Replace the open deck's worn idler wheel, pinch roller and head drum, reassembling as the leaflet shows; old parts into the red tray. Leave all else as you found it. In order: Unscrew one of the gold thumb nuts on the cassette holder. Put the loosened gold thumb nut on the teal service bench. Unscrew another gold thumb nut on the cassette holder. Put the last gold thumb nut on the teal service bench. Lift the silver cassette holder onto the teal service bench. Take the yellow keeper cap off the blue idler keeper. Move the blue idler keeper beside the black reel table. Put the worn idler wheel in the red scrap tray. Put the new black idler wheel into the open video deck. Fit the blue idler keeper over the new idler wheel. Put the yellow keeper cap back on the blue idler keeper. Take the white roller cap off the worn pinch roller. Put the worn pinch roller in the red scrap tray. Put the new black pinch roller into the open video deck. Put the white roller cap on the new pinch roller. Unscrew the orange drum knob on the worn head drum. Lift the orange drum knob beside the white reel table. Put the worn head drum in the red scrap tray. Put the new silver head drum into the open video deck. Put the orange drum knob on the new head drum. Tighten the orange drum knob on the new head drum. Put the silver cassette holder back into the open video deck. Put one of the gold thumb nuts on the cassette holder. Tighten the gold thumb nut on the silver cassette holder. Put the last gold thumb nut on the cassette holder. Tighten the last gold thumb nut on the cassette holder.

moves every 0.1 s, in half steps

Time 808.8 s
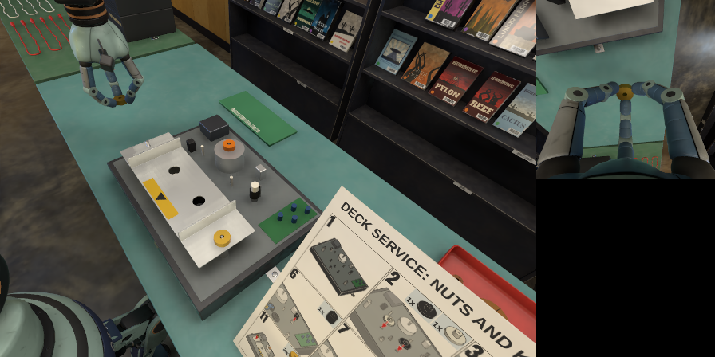C548 R427588381500600500400500497021t500481645i516509645m484509646e431486303

R532500462498470500500
R531502460498472500500
R531502460500472500500
R531502460500470500500
R532500462500470498500
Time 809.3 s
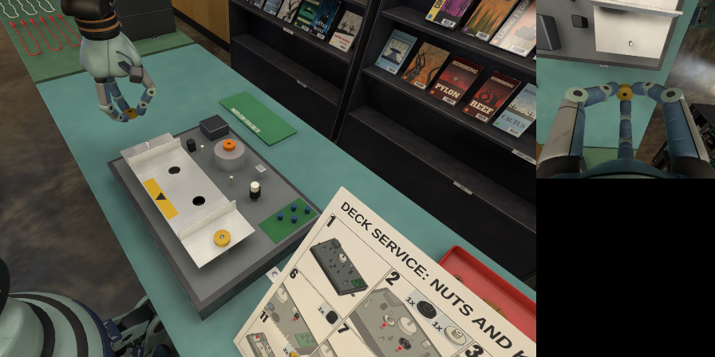C548 R436588370499600500405499470021t500481645i516509645m484509646e432483294

R534498462500472498500i497498499m505497498
R534498462498480500500
R532500462498488500500
R524508470
R515514481500498498500
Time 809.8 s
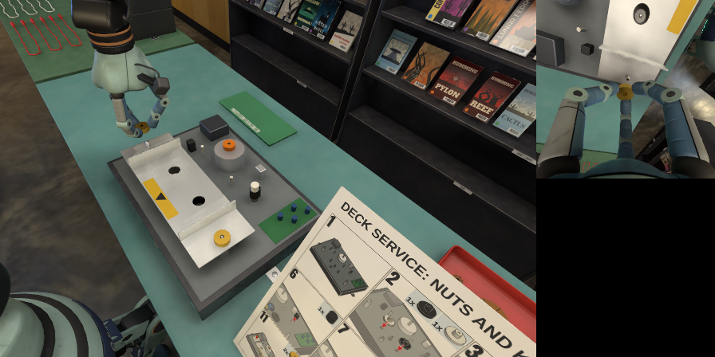C548 R444589360499600500411499454021t500481645i516510645m485509646e432481286

R507512491
R502508498
R500504500
R500502500
hold
